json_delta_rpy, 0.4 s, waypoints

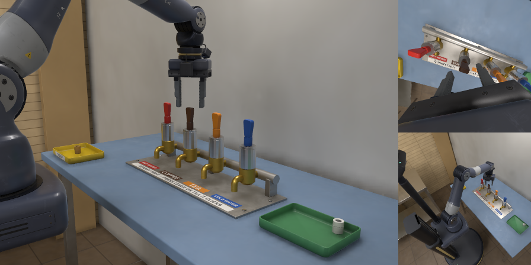R 586 119 204, -1 -1 -100, 61 -80 0, 56. Base. Camera -41 -728 360, 60 77 -22, 79 -61 0

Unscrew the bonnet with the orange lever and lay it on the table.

{"arm": {"position": {"x": 1.1, "y": -49.1, "z": 34.9}, "rotation": {"roll": -0.1, "pitch": 0.0, "yaw": -10.6}}}
